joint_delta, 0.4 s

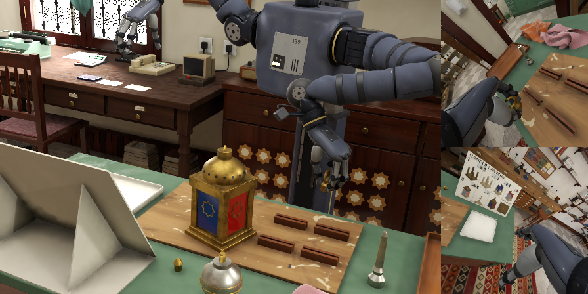R joints -13 136 27 121 102 -50 57, 473 -243 1155, 0 0 -100, 100 0 0, 96, tips 15 -12 123, 21 106 124, 4 106 125, -13 107 122, -28 104 102. L joints 94 62 -109 127 66 -110 153, 395 346 919, 0 0 -100, -2 -100 0, 13, tips 15 -31 124, 24 -59 125, 6 -60 125, -10 -40 58, -22 -41 52. Torso joints 680. Base. Camera 1367 899 1433, -68 -63 -37, -69 72 4

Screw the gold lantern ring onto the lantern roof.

R501499499500500500499500 L593418498443514536330487t501489497i498506498m500505498r500498498l500499498 B500500500
